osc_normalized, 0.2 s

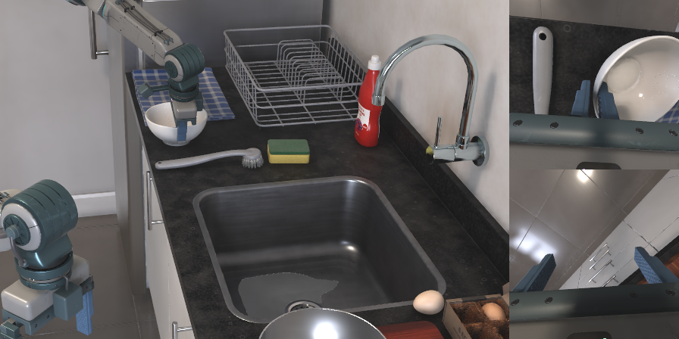R 724 -239 1085, 0 0 -100, 0 100 0, 110. L 327 597 935, -20 20 -96, -68 68 28, 11. Camera 1368 -842 1847, -44 75 -49, 85 52 4

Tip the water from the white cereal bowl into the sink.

[0.000, 0.000, 0.000, 0.000, 0.000, 0.000, -1.00, 0.000, 0.002, -0.007, -0.007, -0.002, 0.001, 0.60]
